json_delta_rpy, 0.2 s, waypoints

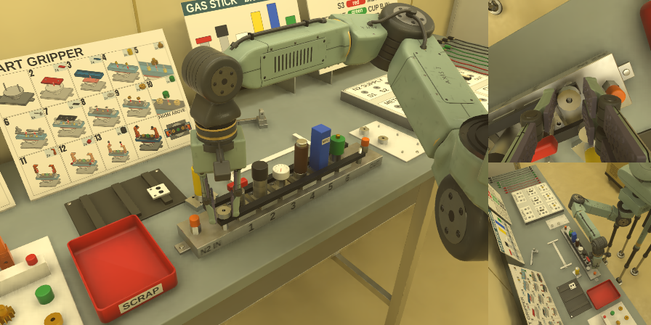R 569 188 77, 0 0 -100, 47 88 0, 28. Base. Camera 96 460 526, 69 -47 -55, -58 -81 -4

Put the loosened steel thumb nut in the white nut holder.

{"arm": {"position": {"x": 0.1, "y": -0.3, "z": 0.0}, "rotation": {"roll": 0.0, "pitch": 0.0, "yaw": -29.5}}, "base": {"forward": -0.1, "left": -0.1, "turn_left": 0.0}}
